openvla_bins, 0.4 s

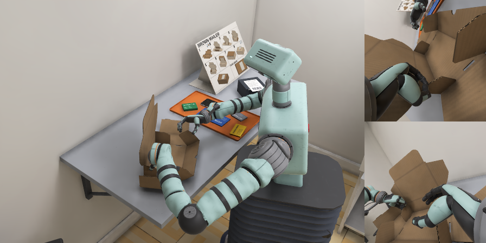R 22 40 1633, -27 70 -66, -96 -26 13, 44, tips 12 11 105, 17 67 105, 3 68 105. L -126 185 1502, -34 73 59, 3 64 -77, 0, tips 12 -36 89, 16 -42 90, 6 -38 52. Base. Camera 1098, 0 -81 -59

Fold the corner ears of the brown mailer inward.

119 143 138 128 129 129 139 128 128 128 128 128 128 128 128 128 128 128 128 128 128 128 1 128 128 128 128 128 128 128 128 128 128 128 128
